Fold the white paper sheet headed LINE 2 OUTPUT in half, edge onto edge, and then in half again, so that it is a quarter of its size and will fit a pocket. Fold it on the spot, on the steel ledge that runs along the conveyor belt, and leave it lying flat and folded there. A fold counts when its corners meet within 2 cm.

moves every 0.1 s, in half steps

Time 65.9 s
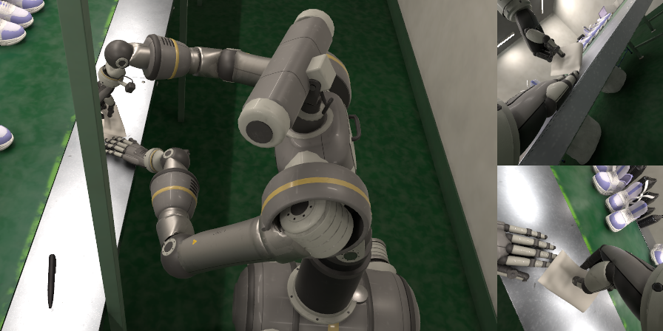C546 R431759538521596519413527459000t513536603i513549604m505537556r492534549l482534544e514726563 L447785515461591516574541447025t547413563i523379581m504371586r485378582l467396571e491746417

R519496507493442516500t500498501m500500501r499501501 Lm500500499
R517496508492442514500i500502501m500500503r499501502l500500502 Lm500501500
R517496508493442513500r500500503 Lm500501500
R519496510495442514500t500499500m500500503l500499502
R519496510493442516500r500500502l500499502
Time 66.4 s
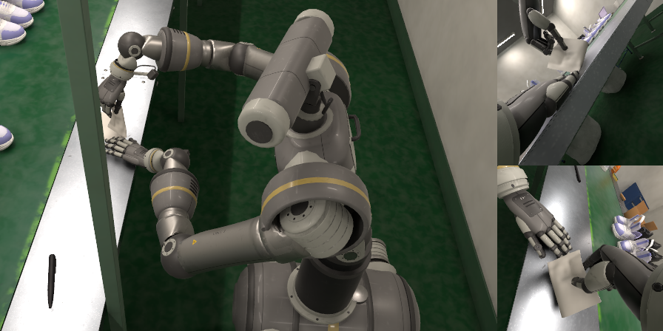C546 R435758540496598517446512417000t513534604i513551605m505537558r492534552l482534546e522724568 L447785515461591516574541447025t547413563i522380581m504372585r485378582l467396571e491746417

R517496511492442514500m500500502r500500502 Lt503503502
R517496511492442514500m500500502 Li500502503
R517496511493442516500l501500501
R517496511495442514500
R516496512495442514500t500499500r500500501 Lt502502503i501501501m500500501
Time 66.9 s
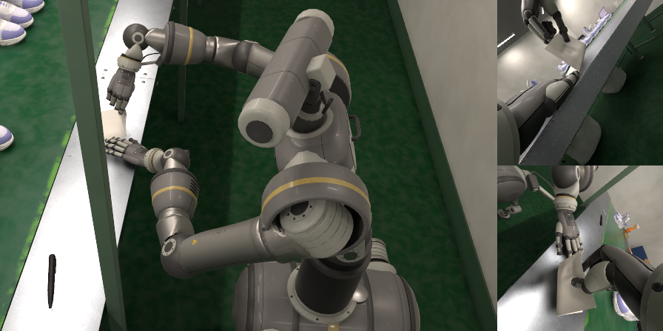C546 R440756542475597502498502400000t513534604i513551605m505537561r492534554l482533548e524724569 L447785515461591516574541447025t547413562i522379581m503372585r485378582l467396571e491746417

R513496510493452513500 Lt502502502i501501501
R506498506496474507500m500500501 Lt501502502
Lt503503502
Lt503502502
hold
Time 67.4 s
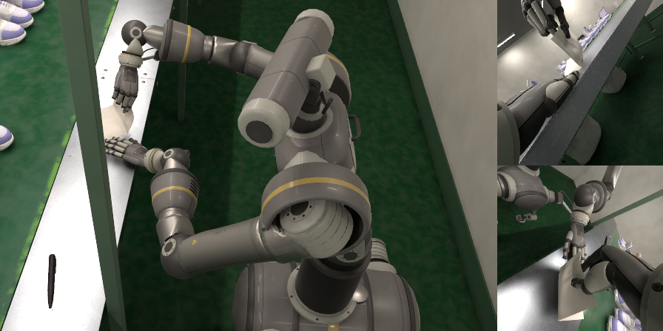C546 R441755543470595493520499402000t513533604i513551605m505537561r492534554l483533549e523724569 L447785515461591516574541447026t547413562i523379581m503371586r485378582l467396571e491746417

R499504501i500501500l500500501 Lt502502502
R496508504t500496501i500502500
R493510507t500491501i499504500m500500501r500500501
R490510510t500489500i499505500
R490510510 Lt505503502
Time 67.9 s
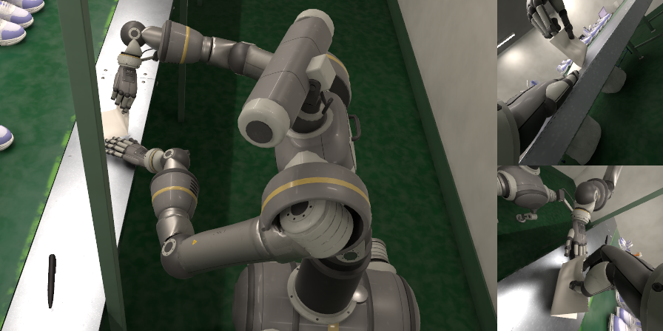C546 R440757544470595493520499402007t513526605i513555605m505537562r492534555l482533550e522725568 L447785515461591516574541447025t547413562i523379581m503371586r485378582l467396571e491746417

R492510509
R493510507 Lt504503502
Lt502503502
hold
Lt500502503
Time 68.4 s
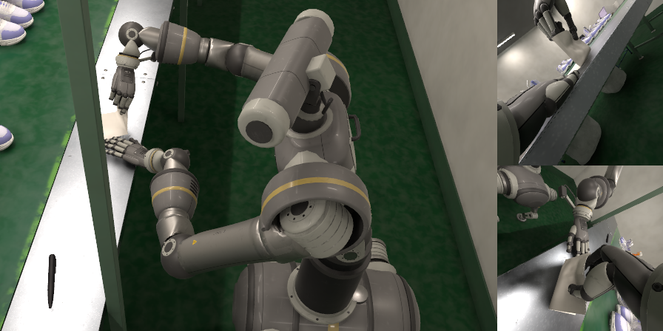C546 R439759546470595493520499402013t513521604i513557605m505537562r492534555l482533550e520725567 L447785515461591516574541447026t548414562i523379581m503371586r485378582l467396571e491746417

R499502501 Li500502502
Lt499501503m501501500
Lt499501503
R499500499501512499500 L499504499t498501503i501502502
R500500497501548499500e543492525 L499492499t497501503m500501501
R500502497500580500500 L500482503497500497500m499500501
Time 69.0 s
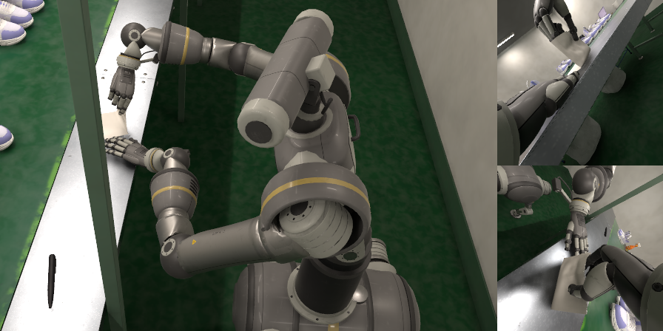C546 R438759546470595499504500400013t513521604i513557605m505537562r492534555l482533550e524725569 L447784515461591515574541447025t546414564i523380582m504372586r485378582l467396571e491746417

R500500497500592500500 L502478518500504492500i500501501e486480512
R499498496499582501500 L502484530501508487500t500498498i499499499m500499500
R500498497499548501500 L500502520501506490500t502498497
L500520506
R500502500500502500500 L499524499i500499499
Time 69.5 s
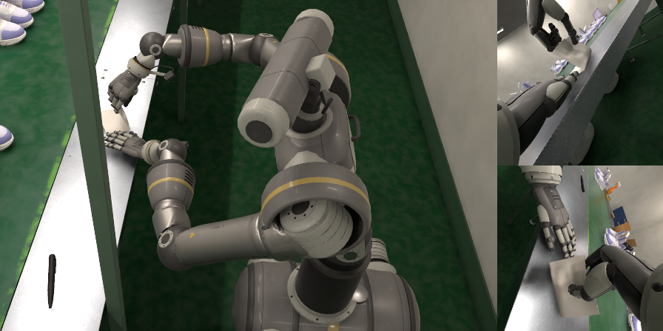C546 R438759546474595515450500414013t513521604i513557605m505537562r492534555l482533550e535721574 L448783519468593517575536444024t546413563i522380582m504371586r485378582l467396571e489743420

R500500500 L500518500t501500500
R500488500 L500512500m500502502
R500478500
R499470501 Lt499500500i501502502m500502502
R499468501 Lt501500500i501502503r500501501
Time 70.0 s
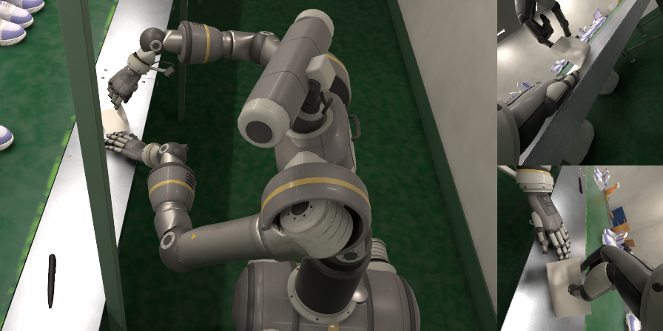C546 R438754546474595515450500414013t513521604i513557605m505537562r492534555l482533550e535719575 L448785519467593518574537444026t547413562i522378579m503369584r485378581l467396571e490744420

R500468500 Lt500501500i501503503
R500472500 Lt501500500i501503504m500503503r500501502
R499482501 Lt500500501
Lt499500500i500503504m501504504
Lt499500500i501502503m501503503r501502502
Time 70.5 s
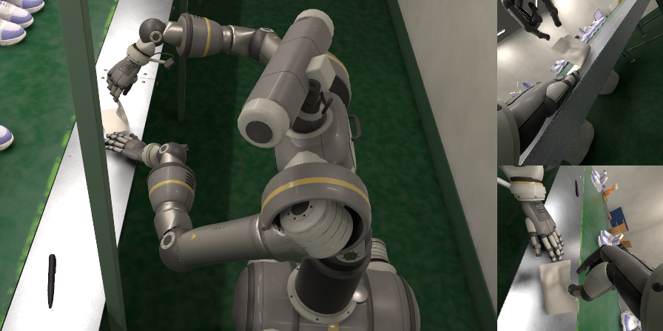C546 R438748546474595515450500414013t513521604i513557605m505537562r492534555l482533550e534717576 L448785519467593518574537444026t547413563i522378580m503370584r485377581l467396571e490744420

Lm501503504r501503503
R499502501500496500500 L500504497t501500500i501503503m501502503
R500502508500478506500 L503498491i500504504m501503504r500501501
R502502516500460508500 L505490486497502497500m500504505r500501501
R503502517500454508500 L503478486497512497500i500503503
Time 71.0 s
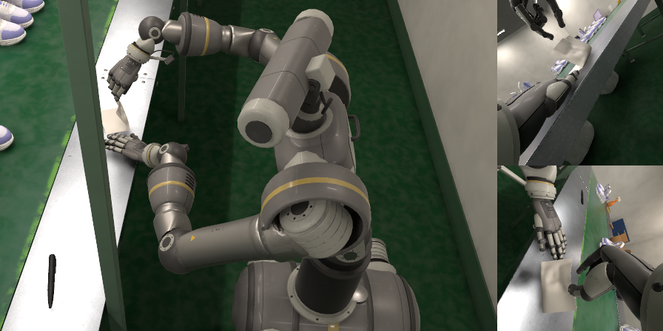C546 R438748547468594511464499407013t513521604i513557605m505537562r492534555l482533550e534718575 L448783518468593518574536444024t547413562i523381584m504372587r485379583l467396571e490744418

R502500516500452508500 L496470493499518499500i500501500m500501501r500499499
R500500517502452510500 L489480512500512500500i500498497m500498498
R502500518502452510500 L488494530m500498497e492482526
R502502518500452508500 L489502529i500496496
R500502517500452508500 L492508517
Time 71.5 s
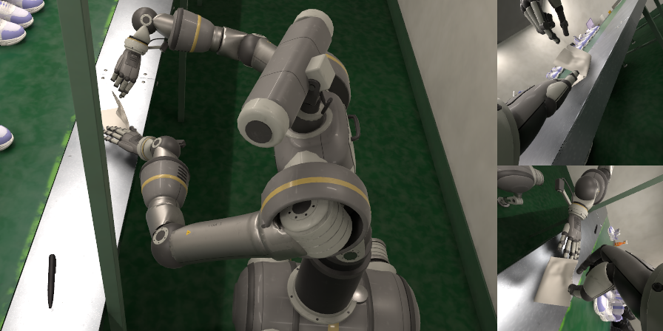C546 R439748552459591494510498401013t513521604i513557605m505537562r492534555l482533550e527721572 L446779522470593520569536437023t547413562i522383586m504372586r485378582l467396571e486740419

R500502517500452508500 L496518507
R499508516500458508500 L500526503i500498497
R490534504500476508500 L501526501i500498497
R484554496499492507500 L500520500
R489538497
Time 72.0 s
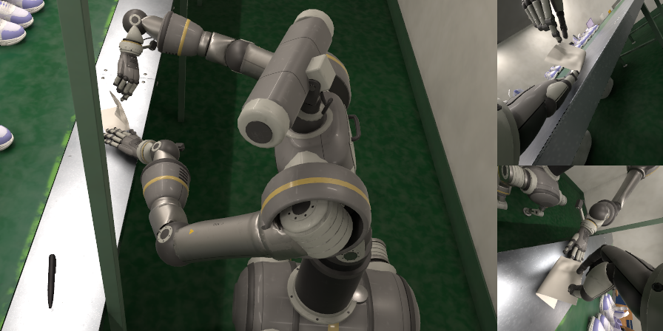C546 R437754553455587480539499408013t513521604i513557605m505537562r492534555l482533550e520724568 L446784523469593521569537437026t547413562i522378580m504370584r485378582l467396571e488742421

R496514499
Li501500499
L500508497497500497500m500502503
Li501500499
R499500501 Lm500503504
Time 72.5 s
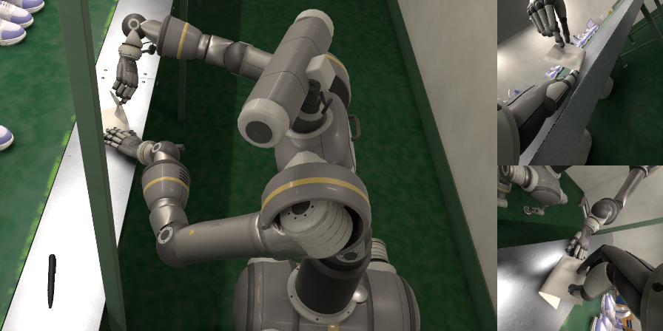C546 R436756553455587481539500408013t513521604i513557605m505537562r492534555l482533550e520724567 L446784523469593521569537437027t547413562i522377579m504369583r485378581l467396571e489742421

Li501501500m500504505
R494502497 Li501501499
R487504496 Li501501499m500504505
R481508493501500499500 Li502500498
R480512492504500493500 Li502499497
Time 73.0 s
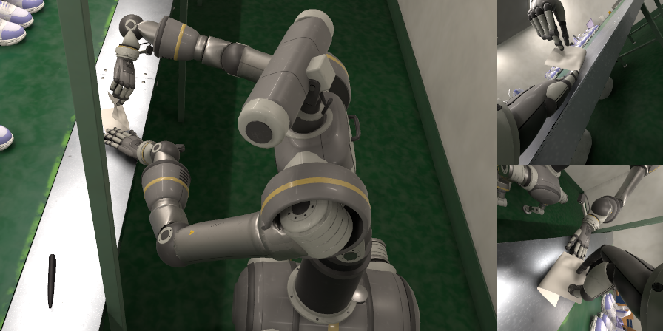C546 R434757552455587481539500408013t513521604i513557605m505537562r492534555l482533550e517725566 L446784523469593521569537437027t547413562i522378579m504369584r485378581l467396571e489742421

R480516492505500489500 Li502499496m499505506
R479516491505500486500 Li502498495
R480518492505500486500 Li502498495m499506507
R483518495505500489500 Li501498494
R490514496504500493500 Li499500500m499507507
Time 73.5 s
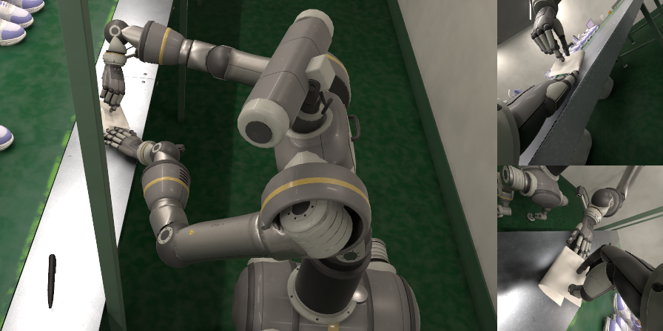C546 R429762550466593485539499408013t513521604i513557605m505537562r492534555l482533550e507724560 L446784523469593521569537437028t547413562i524376576m504369583r485378581l467396571e489742421

R494506497 Li498502503
Li499503504m500507508r500501501
Li499504505m500507508
R500500500 Lm500508508
Lm500507508r500501501
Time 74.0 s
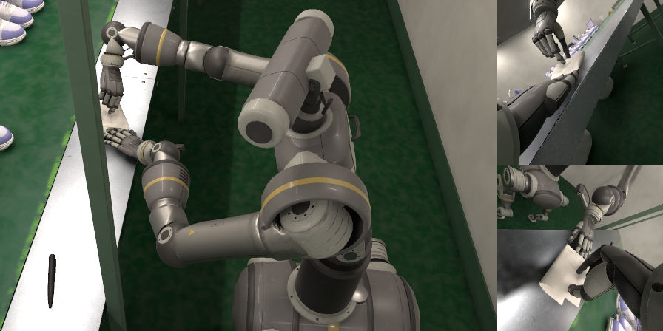C546 R429763550467593486539500408013t513521604i513557605m505537562r492534555l482533550e506724559 L446784523469593521569537437026t547413562i523378579m503370584r485378582l467396571e489742421

Li500502503m500508508
Li500503503
Lm500508508
Li500503503m501508508
Li500503504m501508509
hold
L500506497
L501500496
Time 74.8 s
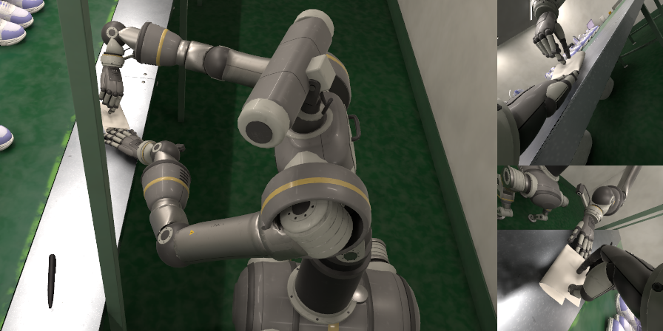C546 R429763550467593486539500408013t513521604i513557605m505537562r492534555l482533550e506724559 L446784523469593521568537437025t547413562i523379581m503371585r485379582l467396571e489742421

L507496487m501507507r500499499
R500504500 L515496476m501507507
R499508499501500499500 L522496466
R499512499501500496500 L523496461i500499499m500505504e495504456
R499512499501500496500 L518484470499492499500i500498498m500503502e497500475
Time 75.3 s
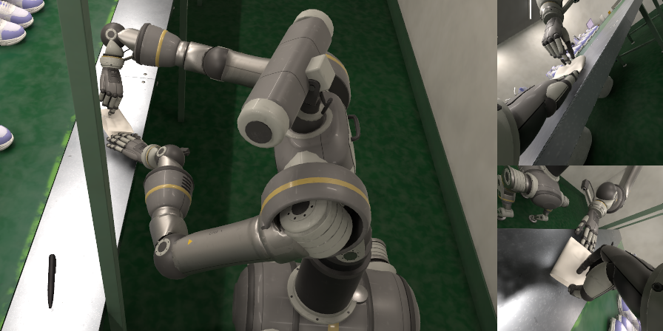C546 R429764550468594486539500408013t513521604i513557605m505537562r492534555l482533550e505724558 L450782516469593520569536437022t547413562i523381583m504376590r485378581l467396571e488743413

R497512500501500496500 L510462490497480500500m500501501e500496508
R497508500 L503452514496472501500m500497497
L492458528499472501500i500499499m499495495e501486559
L484476543500472503500i500499498m499495495e497472572
L477490561500472503500e508466593
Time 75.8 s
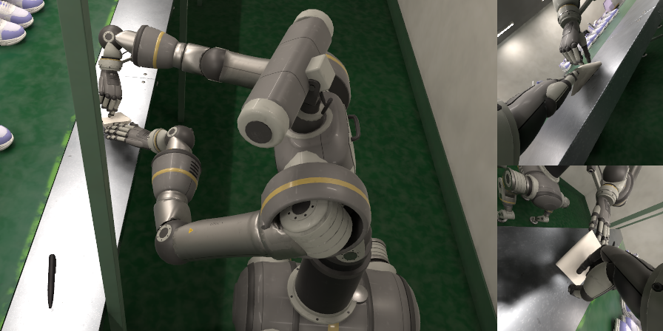C546 R428766550470595487539499408013t513521604i513557605m505537562r492534555l482533550e504724557 L449772520465593512581537455024t547413562i523379581m504373587r485378581l467396571e488740424

L483498556500480500500
L493500527500492500500i500499499
Li500499499
Li500499498
L501502501500500500500i500498498
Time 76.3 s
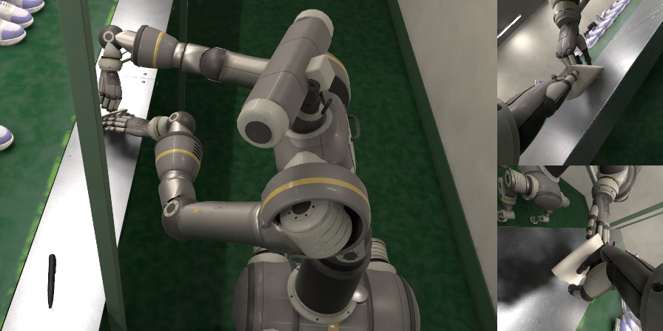C546 R428766550470595487539499408013t513521604i513557605m505537562r492534555l482533550e504724557 L447772527463593508585537462025t547413562i522380582m503371586r485378581l467396571e490737435

L501506493500506500500
L504510476500516500500i500499498
L505516466501524499500i501499498
L508520466501528496500
L508522472501526496500i500499499
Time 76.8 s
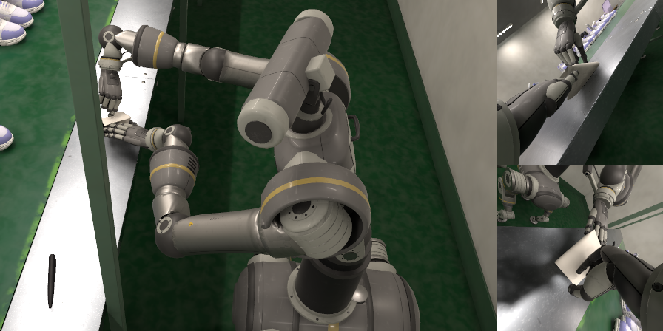C546 R428766550470595487539499408013t513521604i513557605m505537562r492534555l482533550e504724557 L448775521466593514578536449024t547413562i522380583m503371586r485378581l467396571e487739423

L502522477500524497500i500498498
L501524482501520499500i500499498e488496463
L498524487500514500500i500498498e494496475
L498518493500508500500
Li500499498
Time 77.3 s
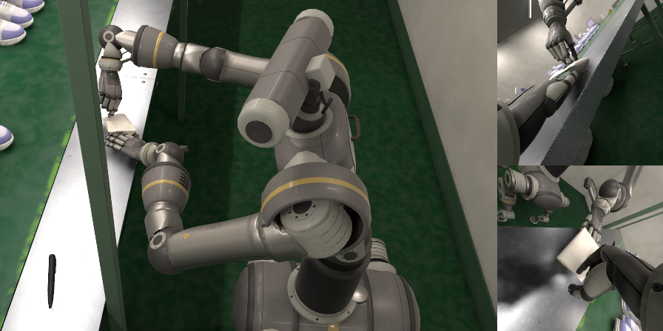C546 R428766550470595487539499408013t513521604i513557605m505537562r492534555l482533550e504724557 L449781517470593520569536437025t547413562i522379582m503371586r485378581l467396571e485740415

Li500499498
hold
Li500499499
Li500498498
Li500499498
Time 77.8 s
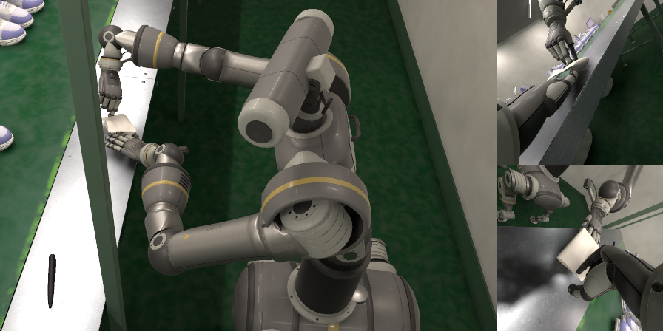C546 R428766550470595487539499408013t513521604i513557605m505537562r492534555l482533550e504724557 L448781517470593520569536437025t547413562i522379582m503371586r485378581l467396571e485740415

L500498500i501498498
hold
Li500499498
Li500499498
hold
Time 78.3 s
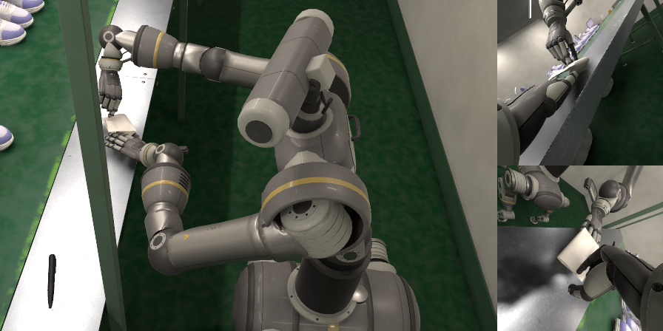C546 R428766550470595487539499408013t513521604i513557605m505537562r492534555l482533550e504724557 L448781517470593520569536437024t547413562i522380583m503371586r485378581l467396571e485740415

Li500499499
R503498494 Li500498498
R507496487 Li500499498
R510494484 Li500498498
R511496486
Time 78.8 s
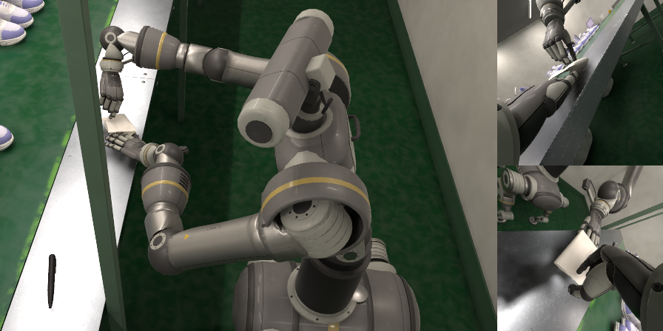C546 R430765547470595487539500408013t513521604i513557605m505537562r492534555l482533550e506725558 L448781517470593520569536437025t547413562i522380582m503371586r485378581l467396571e485740414

R507504490 L500502500499502504500i500499498
R504512496 L497504500497502511500i500499498
R501518499 L496506499497500514500
R501518501 L496506499497500514500i500499499
R501514501 L496506499497502511500i500498498
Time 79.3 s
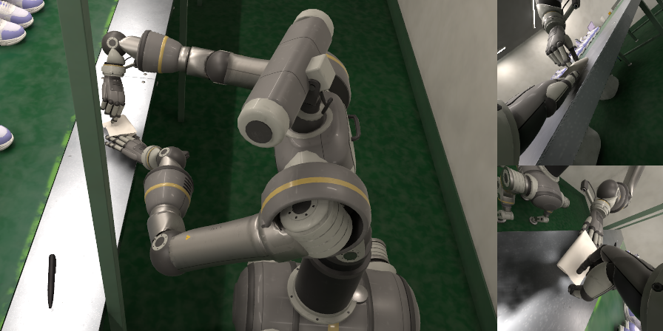C546 R431769547470595487539499408013t513521604i513557605m505537562r492534555l482533550e507726558 L447782517460590518564542436024t547413562i522380583m503371586r485378581l467396571e486741415

R500512500 L496506499497502511500i500499498
R499508499 Li501498498
hold
Li500499498
Li500499498
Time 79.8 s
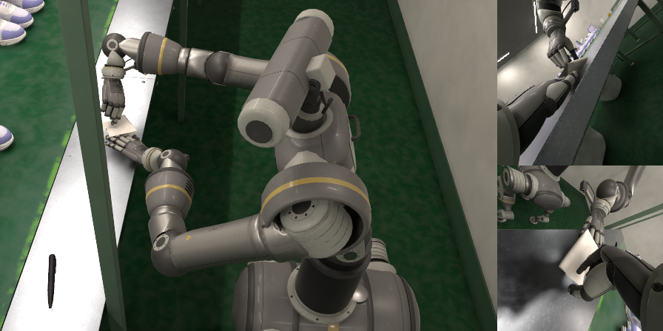C546 R431770546470595487539499408013t513521604i513557605m505537562r492534555l482533550e507727558 L447783516457588518562544435024t547413562i522380582m503371586r485378581l467396571e487741415

hold
R500502500 Li500499499
R500506500 Li500498498
L503498494i500499498
L508498486500500497500i500498498
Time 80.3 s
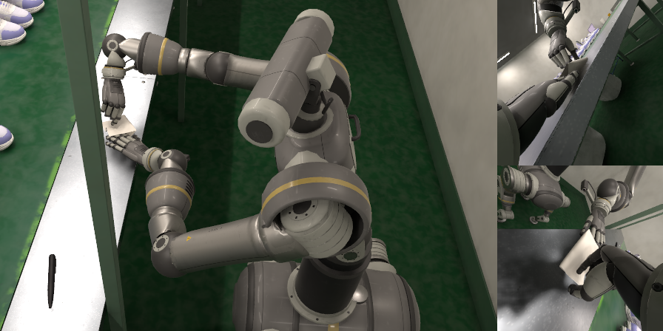C546 R431770546470594487539499408013t513521604i513557605m505537562r492534555l482533550e507727558 L447782516457589518562543435025t547413562i522380582m503371586r485378581l467396571e487741414

Rt500500501 L515498476503498494500i500499499
L522498466501498493500i500501500e496502463
Ri500501501 L526498458500500492500i500501501e495500456
L526496458501500490500e496500455
L525494460503498489500
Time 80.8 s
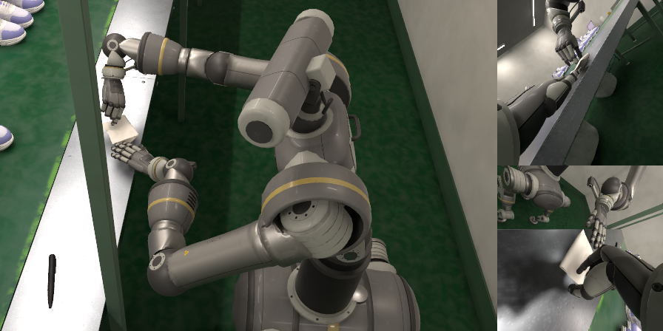C546 R431770546470595487539500408012t513522605i513557606m505537562r492534555l482533550e507727558 L454781505464591519566539436025t547413562i522379581m503371586r485378581l467396571e486742404

L521494467503500489500
L512498479501500493500
L504500493
hold
Ri500500499
L500498500
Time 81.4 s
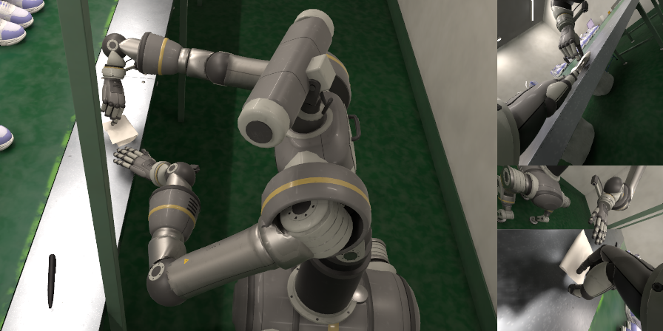C546 R431770546470595487539499408012t513522605i513557605m505537562r492534555l482533550e507727558 L456781501468593520568537437025t547413562i522379581m503371586r485378581l467396571e486743398

L507482507500494503500
Rt500499500 L513464518500488506500
Ri500501500 L497472544499480507500e503502564
R500504500 L470490568499474510500e506500600
L462504577497472511500e516498613
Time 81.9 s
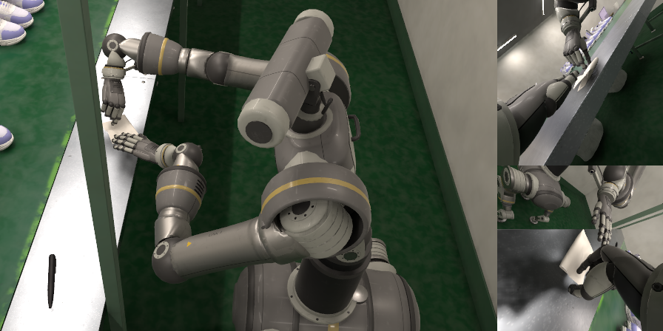C546 R431770546470595487539500408012t512522605i513557605m505537562r492534555l482533550e507727558 L454776513459590513575541449025t547413562i522379581m503371586r485378581l467396571e487743412

Rt500499500 L467514571497472509500e526496608
L478520546497482506500
R500504500 L489526520497494506500
Rt501499500 L496526504
Ri499500501 L500522503
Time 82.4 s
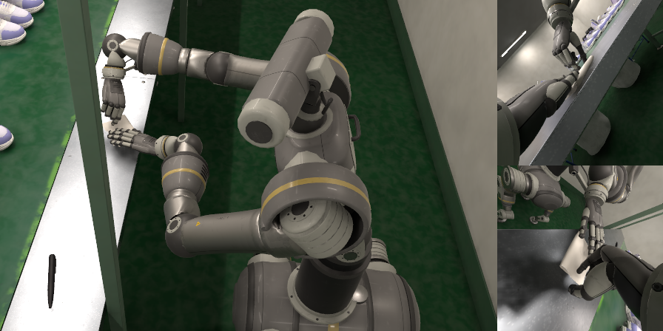C546 R431770546470595487539500408013t512522604i513558605m505537562r492534555l482533550e507727558 L450781521454588506579544457025t547413562i522379581m503371586r485378581l467396571e493743428

Rt501499500 L500518503
Rt501503500i500498500 L501516501
Rt501509498i501493498m500500498r500500499l500500499 L500512500
Rm500500497r500500497l500500498 L500508500499500501500
Rt501505499i501496499
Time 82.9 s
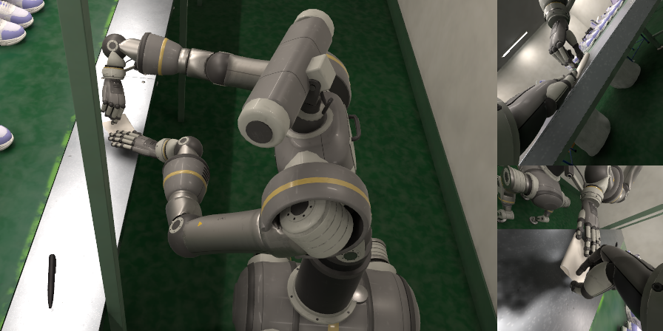C546 R431770546470595487539499408003t513529603i513553604m505537560r492534553l482533548e507727558 L450784521453588507578545457023t545411561i522379581m503371586r485378581l467396571e494744429

Rt500500501i501500500m500500497l500500498 Lt501502502
Rt499494502i499504500r500500498
Rt499491502i499506499 Lt502502503
Rt499486502
Rt499484501i500501500 Lt503502503
Rt500485501
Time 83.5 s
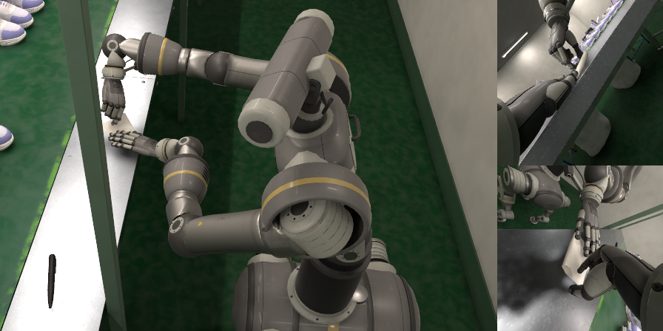C546 R431770546470595487539500408016t511519605i513558603m505537558r492534551l482533547e507727558 L450784521453588507578545457024t546412562i522379581m503371586r485378581l467396571e494744429

Rt501492501
Rt503503500
Rt504507500i500499500 Lt503502501
hold
Lt503502501
Rt503504500i500499500 Lt503502501
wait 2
R500494500 L499506499
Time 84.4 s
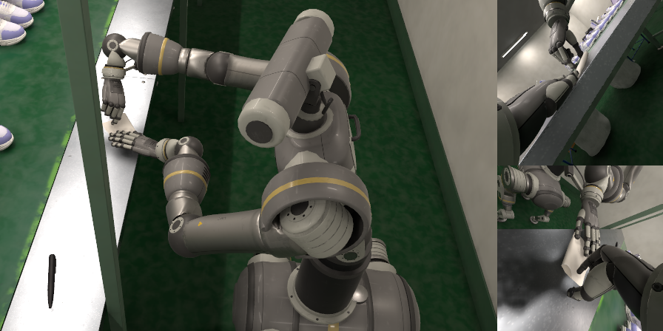C546 R431770546470594487539500408018t511516605i513557604m505536558r492534551l482533547e507727558 L450784521453588507578545457025t547413562i522379581m503371586r485378581l467396571e494744429

R500484500
R500470500500500500500i501499500
R503464500i503499501
R518470498499494496500i503499501
R534482496497486494500i503500501e516492518
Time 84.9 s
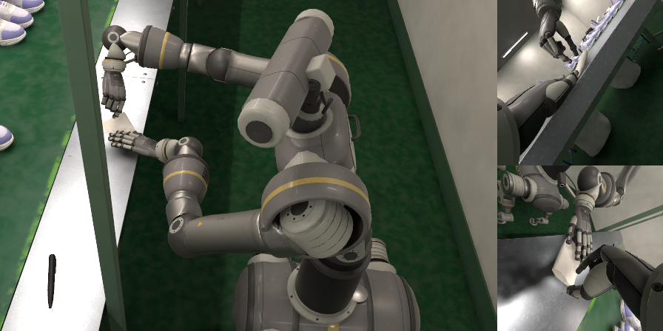C546 R433763546472595486540499409015t513519605i515556605m505536558r492534551l482533547e508725560 L450784521453588507578545457025t547413562i522379581m503371586r485378581l467396571e494744429

R541494495500482497500
R539504494503484500500
R524504495501490501500i501500500
Lt501502502
hold
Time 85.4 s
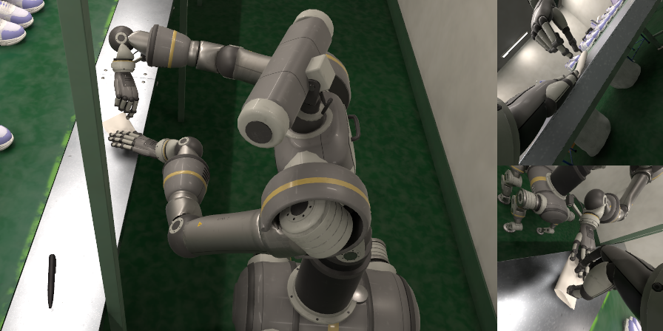C546 R440762545474595484550500414015t513519605i517556605m505536558r492534551l482533547e514725564 L450784521453588507578545457025t547413562i522379581m503371586r485378581l467396571e494745429

hold
Lt501501502
R500502500500502500500 Lt499501502
R500510497497512497500
R500518494496520496500 Lt498501501
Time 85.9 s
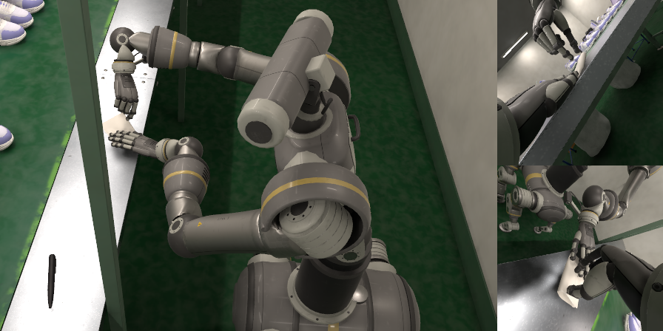C546 R440764544474595484545498411015t513519605i518556605m505536558r492534551l482533547e514726564 L450784521453588507578545457025t546413563i522379581m503371586r485378581l467396571e494745429

R503520497497514497500 Lt498500501
R504518501 Lt498500501
R504518501 Lt498500501
R504520501
R503520503
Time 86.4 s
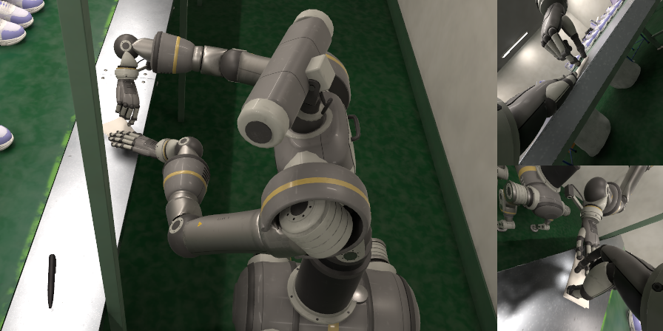C546 R441769544474595484541497409015t513519605i517556605m505536558r492534551l482533547e517728564 L450784521453588507578545456025t543413562i522379581m503371586r485378581l467396571e494745429

R503520503 Lt499500501
R503516503500500500500
hold
Rt501501500
Rt501502500 L499504499
hold
Rt502503500i501499500
R501508501
R500500500t502503500
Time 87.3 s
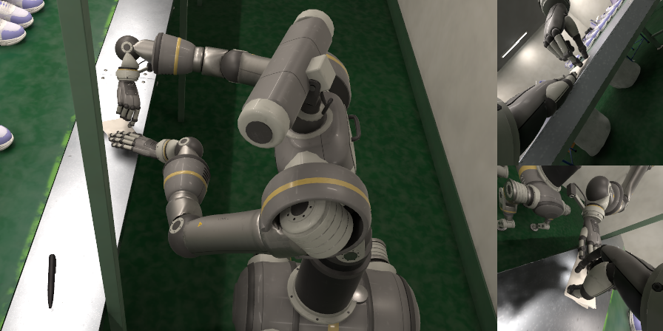C546 R442770545473595484541497409014t513520605i517557605m505536558r492534551l482533547e517728564 L450784521453588507578545456024t543412562i522379581m503371586r485378581l467396571e494745429

R501490499
R504478499
R504470499
R501478499
hold
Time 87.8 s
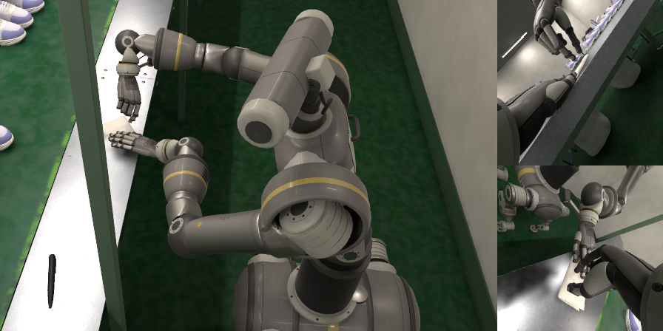C546 R442764544473595485541497409011t515522605i518555605m505536558r492534551l482533547e518727565 L450784521453588507578545457024t542412562i522379581m503371586r485378581l467396571e494745429

hold
R500502500
L500502500
L499496499
L499486499
L501474499500500497500
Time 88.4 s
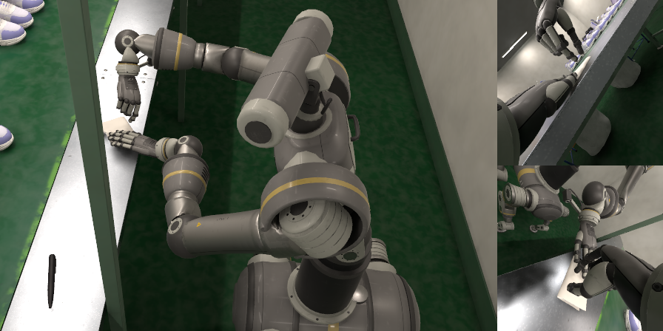C546 R442764544474595484541497409011t515522605i518555605m505536558r492534551l482533547e518727565 L450782521453588506578545457025t542412563i522379581m503371586r485378581l467396571e493744429

L507462496503500494500t503500500e486488489
L518452476504504490500t504500499e477490461
L530448454503510489500e475496434
L543456433503514489500e480502414
L544468428503516489500e487504410
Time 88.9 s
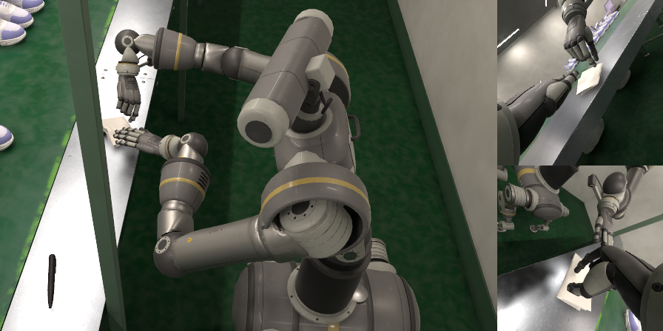C546 R442764544473595484541497409011t515522605i518555605m505536558r492534551l482533547e518727565 L458770510462592512578539451025t546412562i522379581m503371586r485378581l467396571e488743415

L529484453501510493500e493502444
hold
L501502501
hold
hold
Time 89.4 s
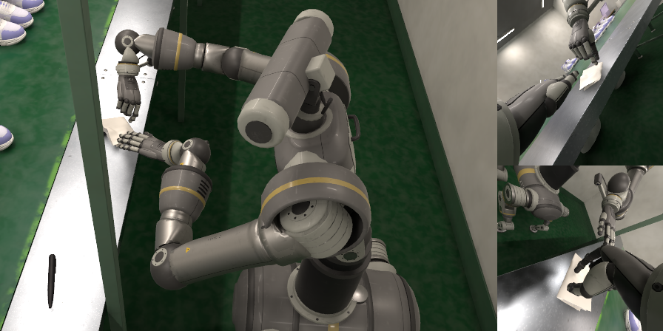C546 R442764544474595484541497409011t515522605i518555605m505536558r492534551l482533547e518727565 L460768506465592514578537449025t546412562i522379581m503371586r485378581l467396571e487743408

hold
hold
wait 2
R504504487500498500500
R507510476500496500500
R505518483 L500502500
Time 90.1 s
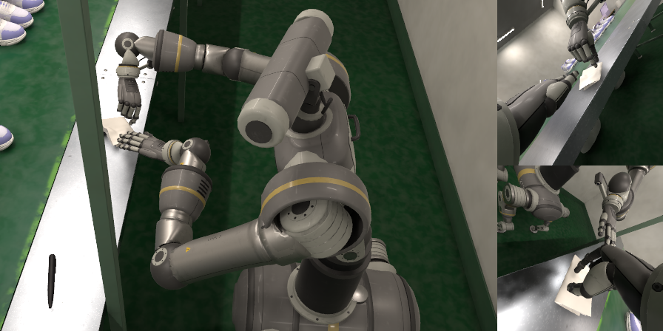C546 R443765541474595484543497410011t515522605i518555605m505536558r492534551l482533547e518728565 L460769506465593514578537449025t546412562i522379581m503371586r485378581l467396571e487743408

R501522496
R500522500
R501518501 L500500500
R501516501
R501516501
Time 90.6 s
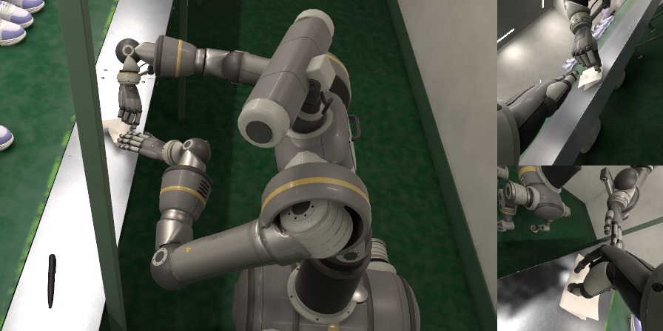C546 R443770541473595484543497410011t514523605i518555605m505536558r492534551l482533547e519729564 L460769506465592514578537449025t546412562i522379581m503371586r485378581l467396571e487743408

hold
R500514500
hold
hold
R500502500
